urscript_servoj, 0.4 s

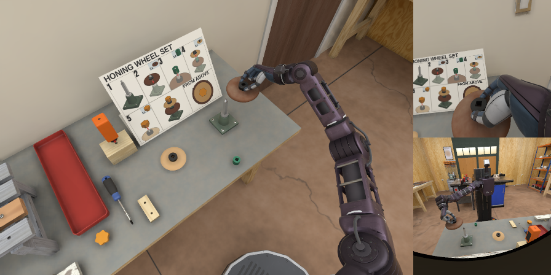R joints 45 67 -12 65 86 -62 32, 565 -491 208, 43 62 -66, 82 -58 0, 16, tips 12 20 104, 12 60 105, 5 38 53, -9 36 47, -18 35 43. Torso joints 530. Base. Camera 317 49 846, 30 -39 -87, -80 -60 -1
servoj([0.7915, 1.1655, -0.2167, 1.1425, 1.5060, -1.0760, 0.5508])
rq_move(204)
set_thumb([0.012, 0.020, 0.104])
set_index([0.012, 0.060, 0.105])
set_middle([0.005, 0.038, 0.053])
set_ring([-0.009, 0.036, 0.047])
set_little([-0.018, 0.035, 0.043])
set_torso([0.530])
set_base([0.000, 0.000, 0.0000])

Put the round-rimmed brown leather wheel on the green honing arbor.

servoj([0.8633, 1.0585, -0.2670, 1.1391, 1.4713, -1.0937, 0.5204])
rq_move(252)
set_thumb([0.017, 0.051, 0.092])
set_index([0.018, 0.028, 0.091])
set_ring([-0.009, 0.036, 0.046])
